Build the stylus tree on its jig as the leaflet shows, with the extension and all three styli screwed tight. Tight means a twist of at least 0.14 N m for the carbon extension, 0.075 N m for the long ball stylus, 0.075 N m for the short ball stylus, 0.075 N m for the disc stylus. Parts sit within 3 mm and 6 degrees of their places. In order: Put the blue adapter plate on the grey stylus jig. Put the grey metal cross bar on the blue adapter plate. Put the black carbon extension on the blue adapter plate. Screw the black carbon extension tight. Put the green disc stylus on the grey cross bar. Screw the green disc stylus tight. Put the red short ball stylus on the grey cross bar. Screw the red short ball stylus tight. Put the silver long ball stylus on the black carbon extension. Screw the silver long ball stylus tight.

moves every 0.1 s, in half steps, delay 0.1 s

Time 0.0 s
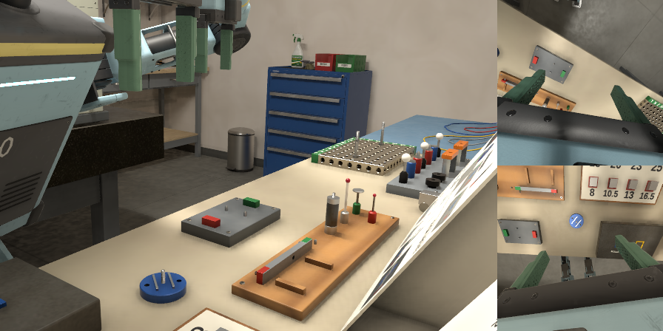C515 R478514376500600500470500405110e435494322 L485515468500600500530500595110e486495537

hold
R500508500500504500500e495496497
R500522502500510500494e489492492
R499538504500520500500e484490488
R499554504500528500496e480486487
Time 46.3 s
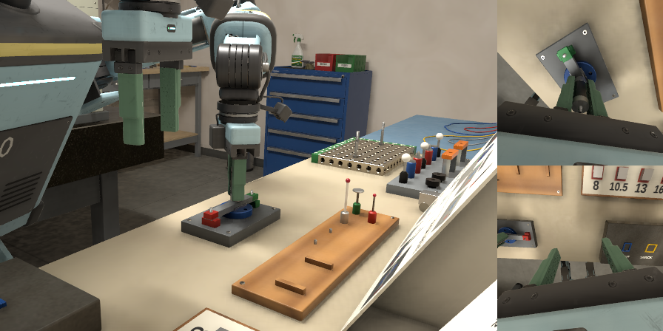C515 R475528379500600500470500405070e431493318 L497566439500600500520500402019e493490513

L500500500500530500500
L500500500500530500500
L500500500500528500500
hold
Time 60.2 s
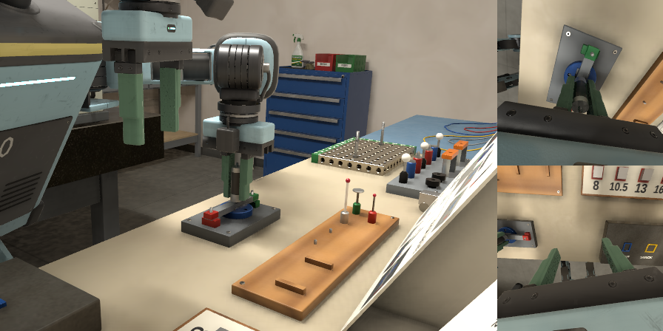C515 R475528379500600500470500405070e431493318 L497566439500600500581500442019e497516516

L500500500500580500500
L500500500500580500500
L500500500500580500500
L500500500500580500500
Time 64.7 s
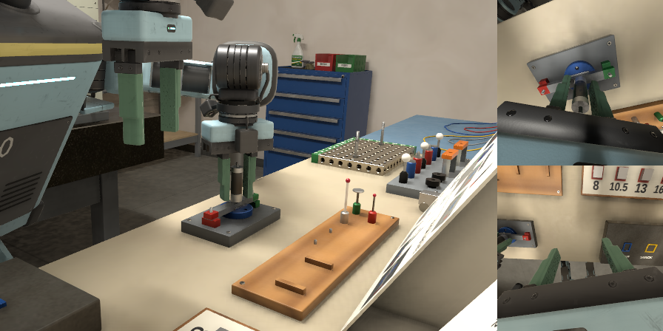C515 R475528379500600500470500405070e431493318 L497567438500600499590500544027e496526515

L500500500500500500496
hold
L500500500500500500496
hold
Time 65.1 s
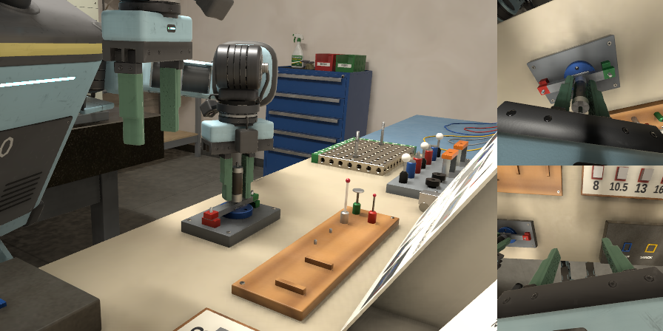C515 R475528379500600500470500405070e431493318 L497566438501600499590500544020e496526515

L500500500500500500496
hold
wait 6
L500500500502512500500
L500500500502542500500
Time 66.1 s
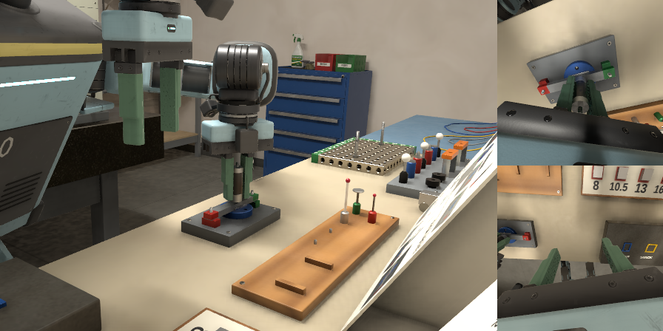C515 R475528379500600500470500405070e431493318 L497567438500600499590500543019e496526515

L500500500500568500500
L500500500500578500500
L500500500500580500500
L500500500500582500500
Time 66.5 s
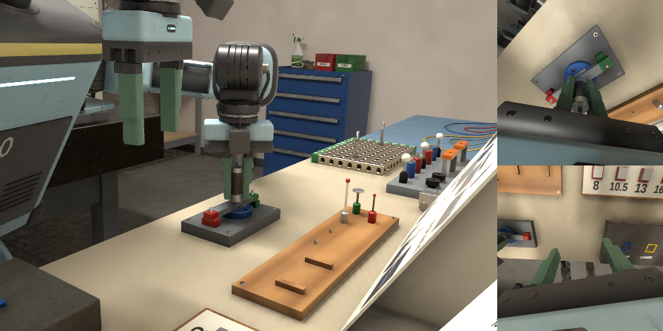C515 R475528379500600500470500405070e431493318 L497566438500600499600500495019e496526515

L500500500500582500500
L500500500500580500500
L500500500502580498500
L500500500500580498500
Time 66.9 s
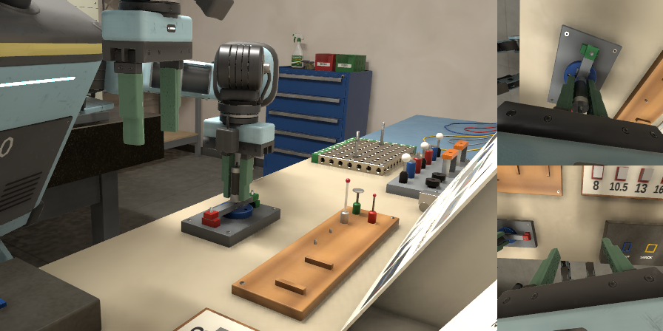C515 R475528379500600500470500405070e431493318 L497567438499600499579500439019e496526514

L500500500500578500500
L500500500500578500500
L500500500500580500500
L500500500500580498500
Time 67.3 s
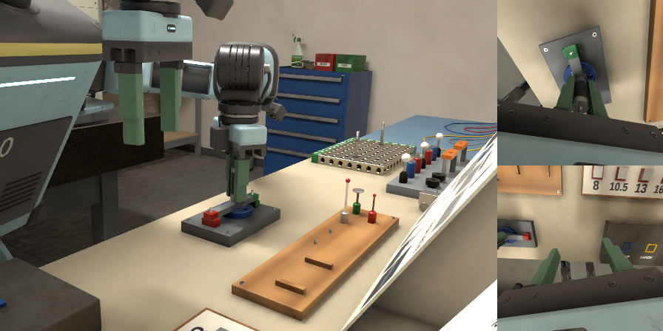C515 R475528379500600500470500405070e431493318 L497567438499600500531500405019e496527514

L500500500500580498500
L500500500500580500500
L500500500500580500500
L500500500500580500500
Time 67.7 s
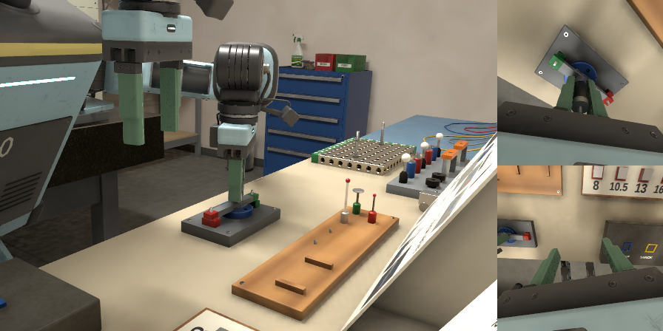C515 R475528379500600500470500405070e431493318 L497567438499600500473500404019e496527514

L500500500500580500500
L500500500500580500500
L500500500500580500500
L500500500498568500500
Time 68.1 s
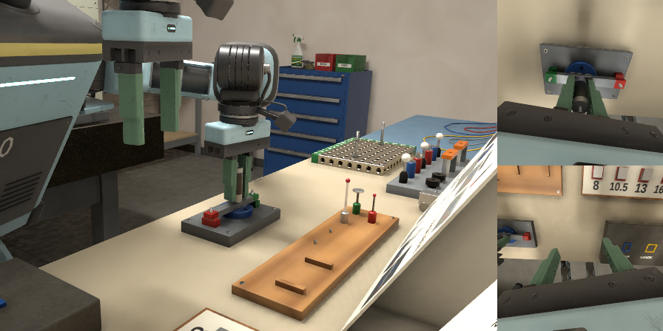C515 R475528379500600500470500405070e431493318 L497567438500600501423500436019e496527514

L500500500498536500500
hold
L500500500500502500500
hold
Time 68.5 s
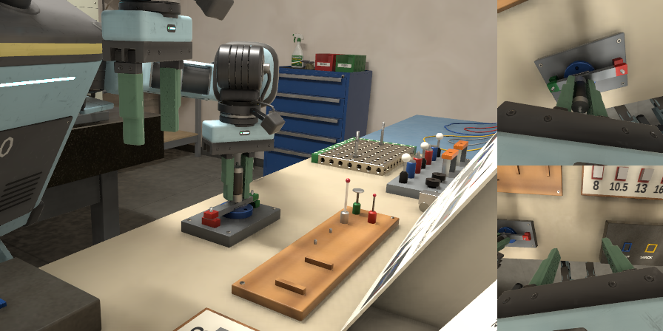C515 R475528379500600500470500405070e431493318 L497567439500600500410500456019e496527514

hold
L500500500500500500514
L500500500500500500512
hold
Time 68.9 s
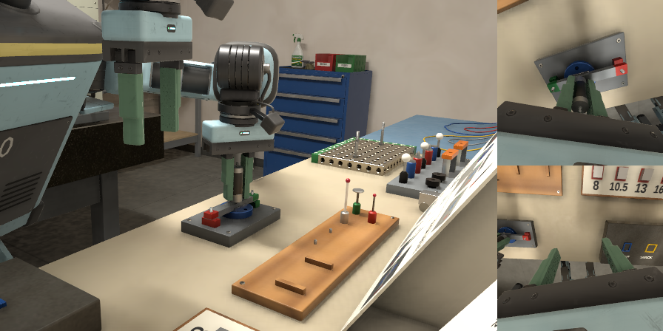C515 R475528379500600500470500405070e431493318 L497567439500600501410500457026e496527514

hold
hold
hold
L500500500500484500500
L500500500500446500500
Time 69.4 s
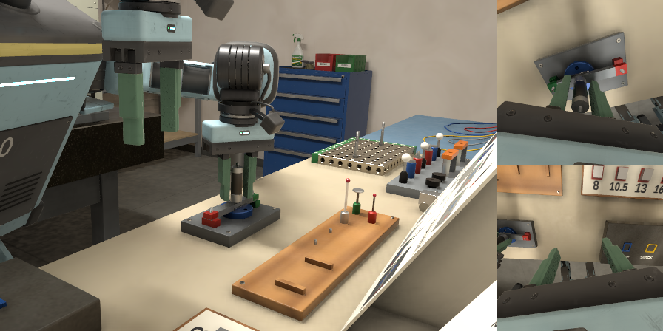C515 R475528379500600500470500405070e431493318 L497567439500600501412500453031e496527514

L500500500500414500500
L500500500500402500500
L500500498500400500500
L500500498500400500500
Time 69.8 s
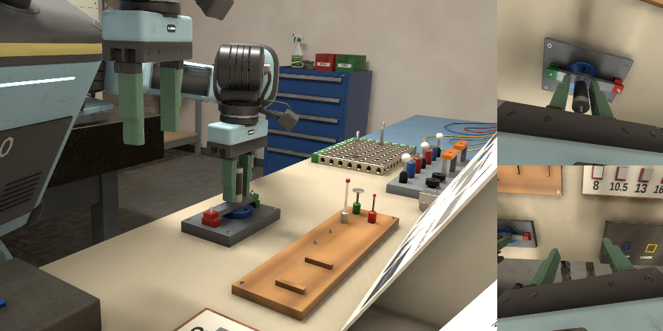C515 R475528379500600500470500405070e431493318 L497567438499600500462500407031e496528514

L500500500500400500500
L500500500500400500500
L500500500500400500500
L500500500500402500500
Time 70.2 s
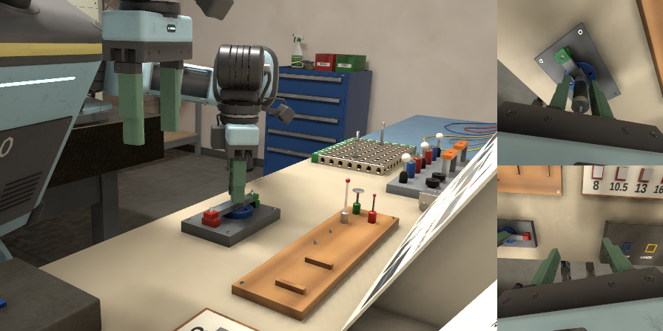C515 R475528379500600500470500405070e431493318 L497567438499600499535500406031e496530514

L500500500500400500500
L500500500500400500500
L500500500500400500500
L500500500500400500500
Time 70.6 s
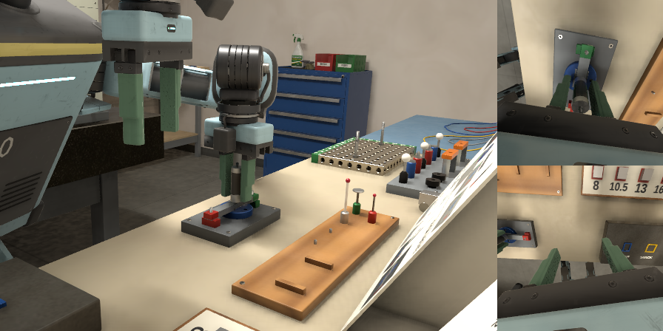C515 R475528379500600500470500405070e431493318 L497567439500600499585500447031e496532514

L500500498500402500500
L500500498500400500500
L500500500500400500500
L500500502500424500500
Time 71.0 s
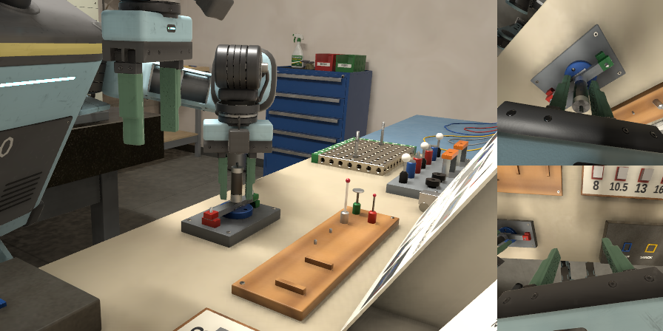C515 R475528379500600500470500405070e431493318 L497567438501600499596499527031e495534512

L502500502500462500500
hold
L500500500
hold
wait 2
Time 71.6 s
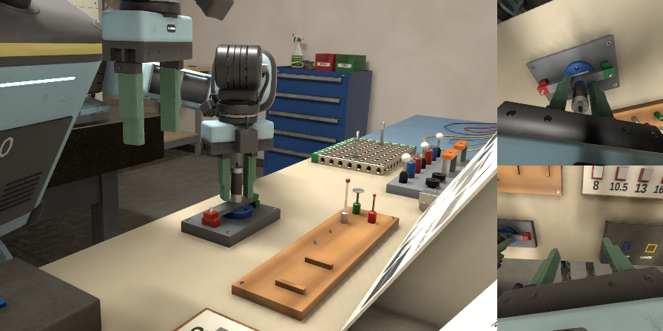C515 R475528379500600500470500405070e431493318 L497566439501600500590499543031e495535512

L500500500500500500496
hold
L500500500500500500496
L500500500500500500496
hold
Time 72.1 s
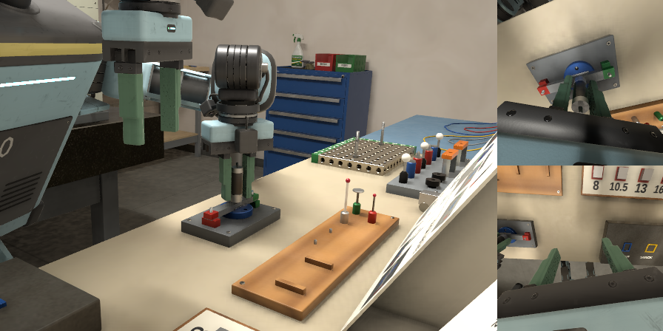C515 R475528379500600500470500405070e431493318 L497566439501600500590499543023e495535512

L500500500500500500496
hold
L500500500500500500496
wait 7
L500500500500518500500
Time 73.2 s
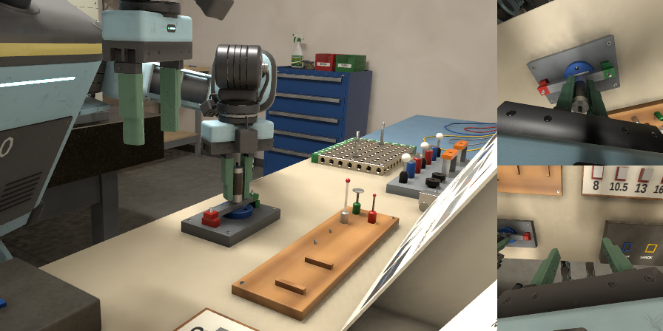C515 R475528379500600500470500405070e431493318 L497566438501600499590500543019e495535512

L500500500500548500500
L500500500500572500500
L500500500500580500500
L500500500500580500500
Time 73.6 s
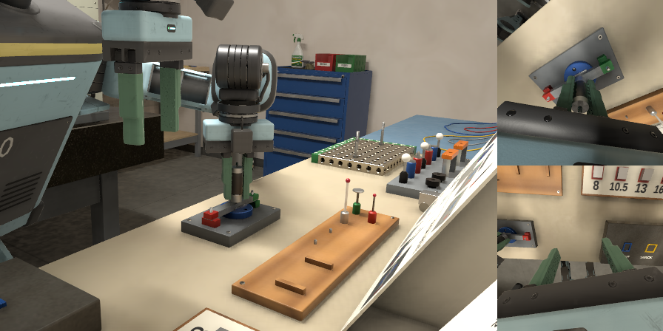C515 R475528379500600500470500405070e431493318 L497566439500600499600500506019e495534513

L500500500500580500500
L500500500500580500500
L500500500500580500500
L500500500500578500500
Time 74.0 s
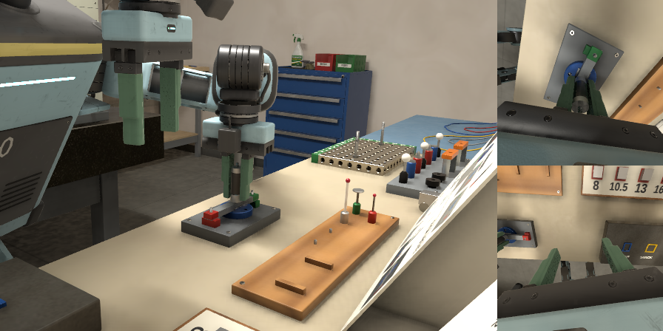C515 R475528379500600500470500405070e431493318 L497567439499600499586500448019e495533513

L500500500500580500500
L500500500500580500500
L500500500500580500500
L500500500500580500500
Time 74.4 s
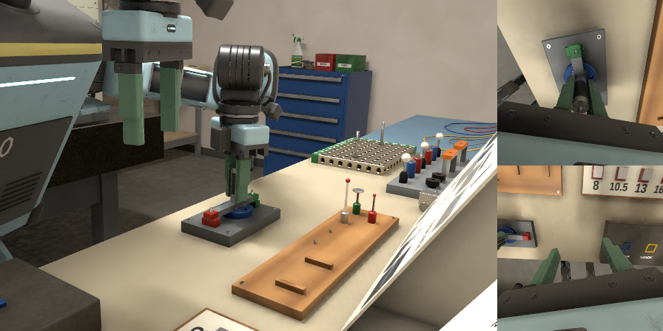C515 R475528379500600500470500405070e431493318 L497567438499600500542500409019e496533513

L500500500500580500500
L500500500500580500500
L500500500500580500500
L500500500500580500500
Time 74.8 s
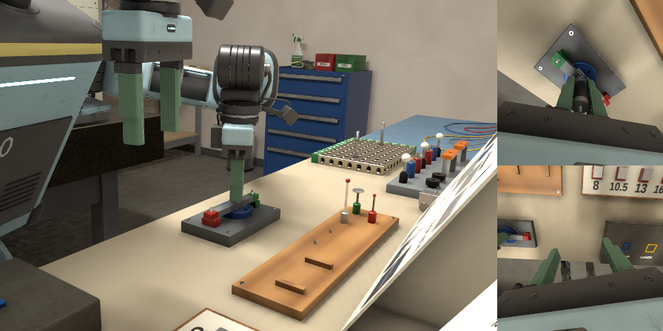C515 R475528379500600500470500405070e431493318 L497567438499600500484500401019e496532513

L500500500500580500500
L500500500500580500500
L500500500500580500500
L500500500500580500500
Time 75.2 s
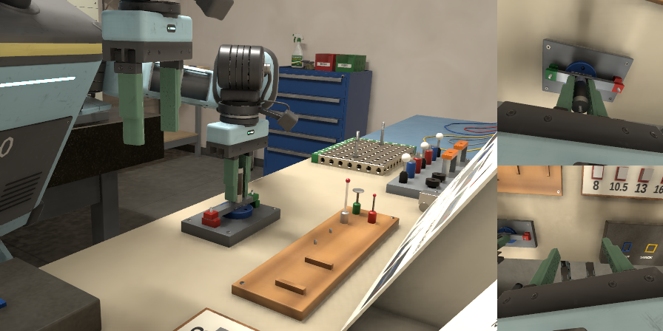C515 R475528379500600500470500405070e431493318 L497567438499600501431500428019e496531513

L500500500500562500500
L500500500500530500500
hold
hold
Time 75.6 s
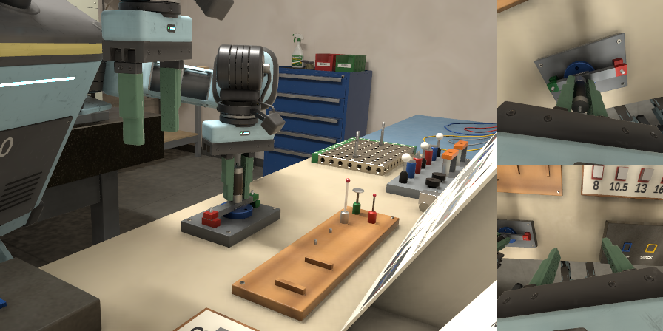C515 R475528379500600500470500405070e431493318 L497567438500600501410500457019e496531513

L500500500500500500515
L500500500500500500512
hold
hold
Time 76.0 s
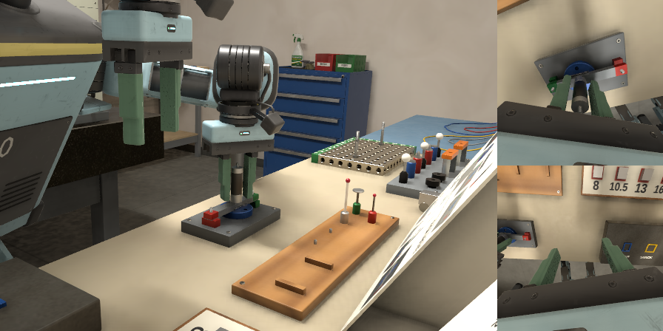C515 R475528379500600500470500405070e431493318 L497567438500600501410500457032e496531513

hold
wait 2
L500500500500478500500
L500500500500438500500
L500500500500410500500
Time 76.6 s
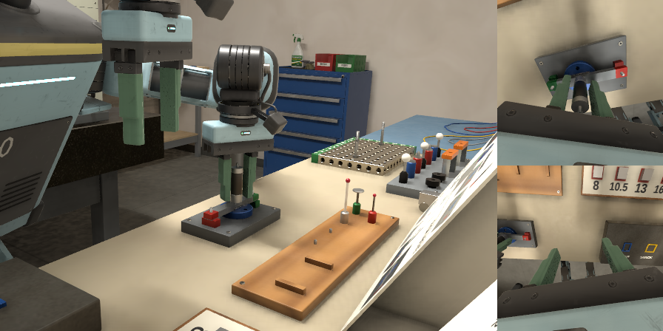C515 R475528379500600500470500405070e431493318 L497567438500600501421500439031e496532513

L500500500500400500500
L500500498500400500500
L500500498500400500500
L500500500500400500500
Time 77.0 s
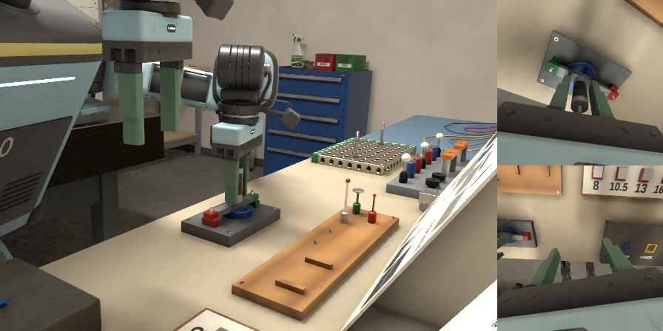C515 R475528379500600500470500405070e431493318 L497567438499600500483500401031e495534512

L500500502500400500500
L500500500500400500500
L498500500500400500500
L498500500500400500500
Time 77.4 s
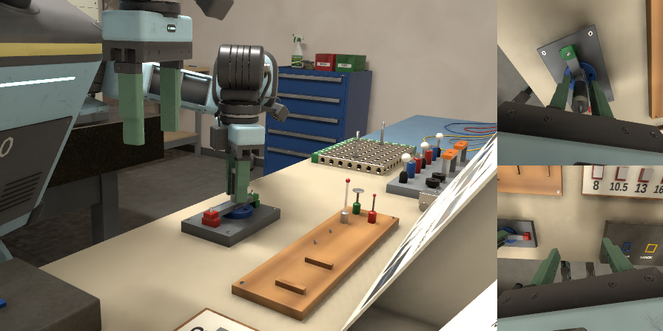C515 R475528379500600500470500405070e431493318 L497567438499600499555500416031e495536512

L500500500500400500500
L502500500500400500500
L502500500500400500500
L500500498500400500500
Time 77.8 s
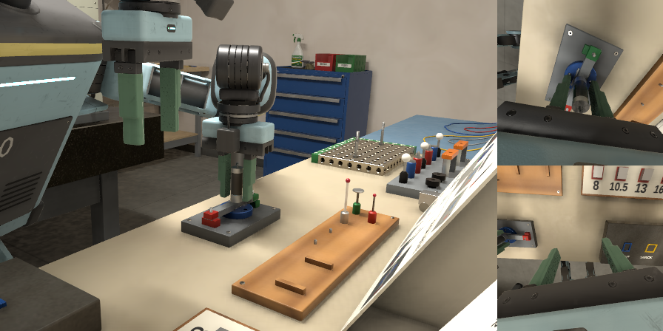C515 R475528379500600500470500405070e431493318 L497566438500600499597500476031e494538511

L500500500500400500500
L500502500500400500500
L500500500498428500500
L500500500500470500500
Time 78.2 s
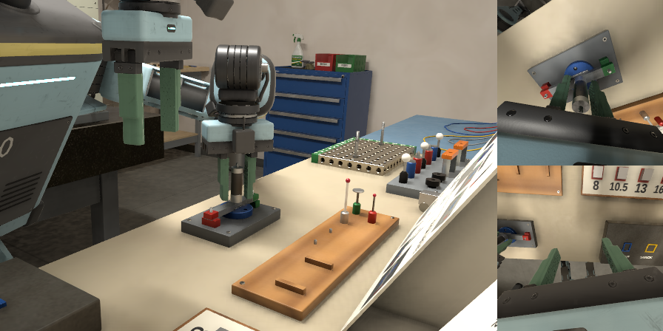C515 R475528379500600500470500405070e431493318 L497567438501600499591500541031e494541510

hold
hold
L502500502
hold
L500500500
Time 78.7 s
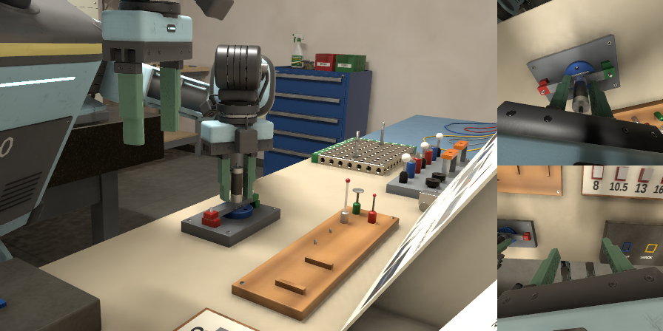C515 R475528379500600500470500405070e431493318 L497567439501600499590500543031e494541510

hold
L500500500500500500496
L500500500
L500500500500500500496
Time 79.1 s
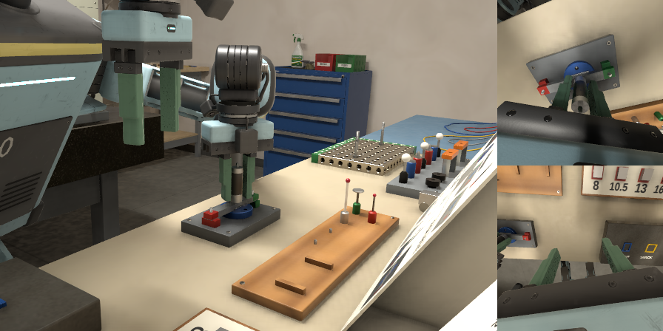C515 R475528379500600500470500405070e431493318 L497567438501600499590500543027e494541510

hold
L500500500500500500496
hold
L500500500500500500496
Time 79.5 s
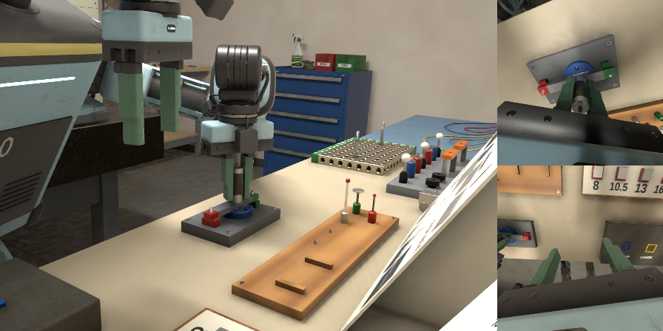C515 R475528379500600500470500405070e431493318 L497567438501600499590500543019e494541510

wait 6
L500500500500510500500
L500500500500540500500
L500500500500566500500
L500500500500578500500
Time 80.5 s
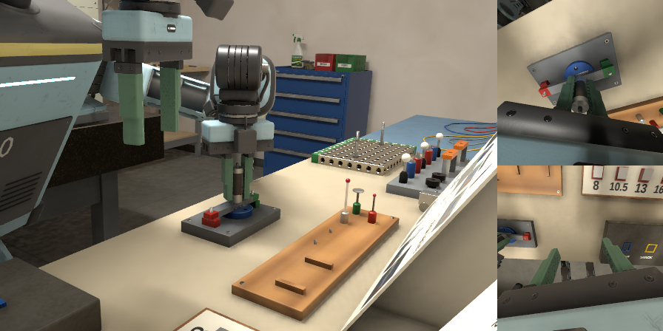C515 R475528379500600500470500405070e431493318 L497567438500600499597500525019e494540511

L500500500500580500500
L500500500500580500500
L500500500500580500500
L500500500500580500500
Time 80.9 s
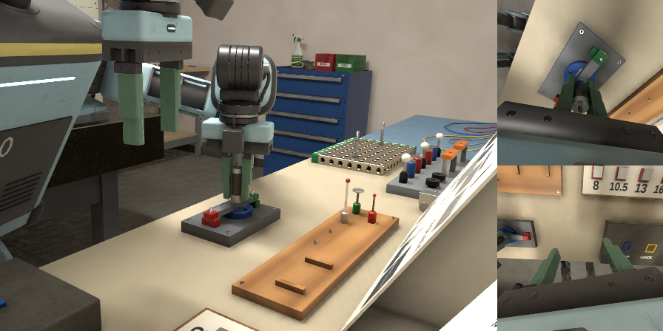C515 R475528379500600500470500405070e431493318 L497567438500600499594500466019e494539511

L500500500500580500500
L500500500500580500500
L500500500500580500500
L500500500500580500500
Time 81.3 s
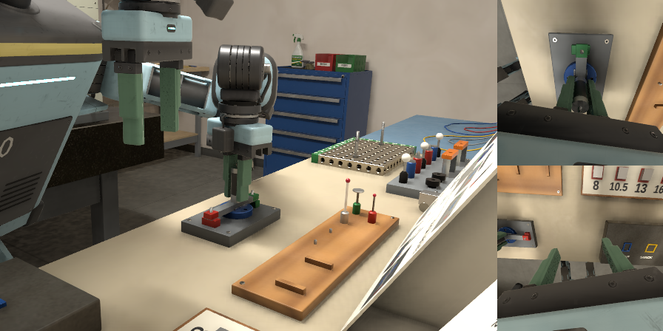C515 R475528379500600500470500405070e431493318 L497567438499600499558500419019e495537512

L500500500500580500500
L500500500500580500500
L500500500500580500500
L500500500500580500500
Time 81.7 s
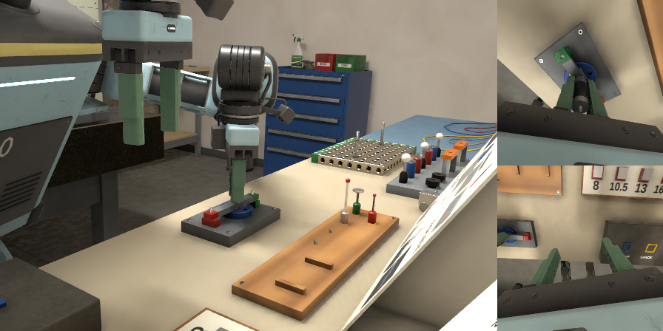C515 R475528379500600500470500405070e431493318 L497567438499600500503500400019e495536512

L500500500500580500500
L500500500500580500500
L500500500500580500500
L500500500500578500500
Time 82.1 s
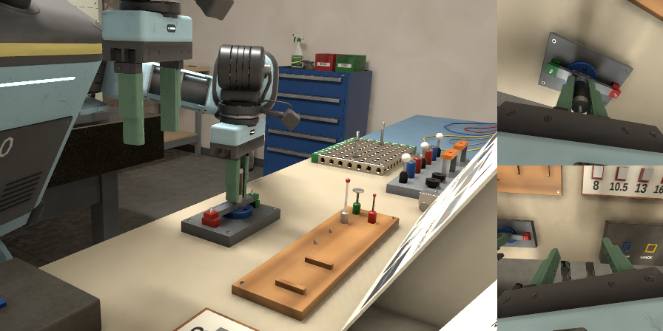C515 R475528379500600500470500405070e431493318 L497567438499600501452500412019e495535512

L500500500500580500500
L500500500500570500500
L500500500500540500500
L500500500500514500500
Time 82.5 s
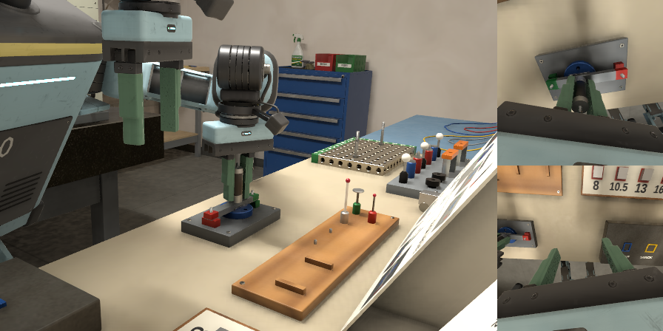C515 R475528379500600500470500405070e431493318 L497567438500600501411500455019e495534512

hold
hold
L500500500500500500515
L500500500500500500512
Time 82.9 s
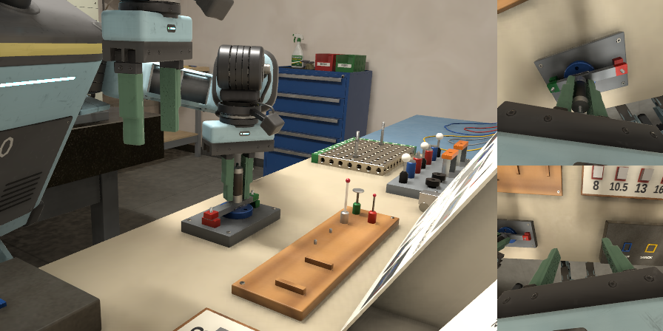C515 R475528379500600500470500405070e431493318 L497567438500600501410500457019e495534512

hold
hold
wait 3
L500500500500488500500
L500500500500450500500
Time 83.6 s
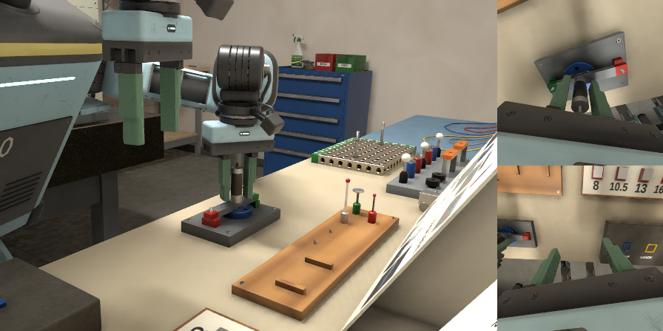C515 R475528379500600500470500405070e431493318 L497567438500600501410500456031e495534512

L500500500500416500500
L500500500500402500500
L500500500500402500500
L500500498500400500500
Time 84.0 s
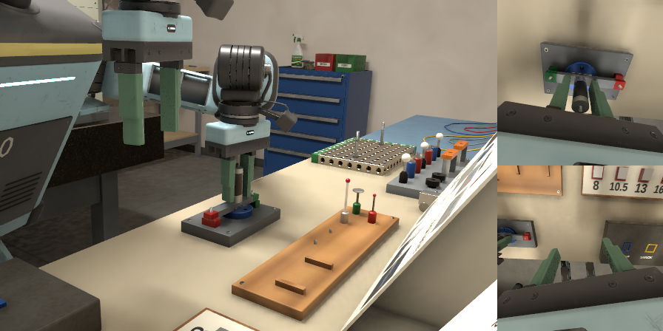C515 R475528379500600500470500405070e431493318 L497567439499600501443500418031e495535512

L500500498500400500500
L500500500500400500500
L500500500500400500500
L500500500500398500500
